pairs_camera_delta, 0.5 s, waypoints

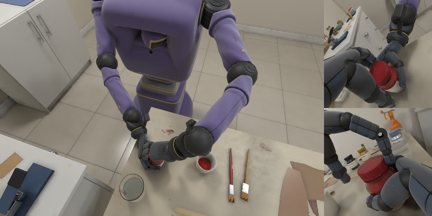R -7 193 611, 85 52 6, -42 75 -51, 43, tips 16 13 105, 26 71 106, 7 72 106. L -7 163 567, 0 56 83, 100 5 -3, 76, tips 18 3 106, 26 -88 106, 7 -88 106. Camera 649, 0 -56 -83

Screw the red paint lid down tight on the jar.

R: position x=-2 y=+0 z=+1 rotation rx=+0.2 ry=-0.1 rz=-0.1 grip=-14 thumb thumb_x=-2 thumb_y=+23 thumb_z=-4 index index_x=+0 index_y=-19 index_z=-5 middle middle_x=+0 middle_y=-9 middle_z=-2 | L: position x=+0 y=+0 z=+1 rotation rx=+0.1 ry=+0.2 rz=+0.0 grip=+1 thumb thumb_x=+0 thumb_y=+1 thumb_z=+0 index index_x=+0 index_y=-5 index_z=+0 middle middle_x=+0 middle_y=+4 middle_z=+0
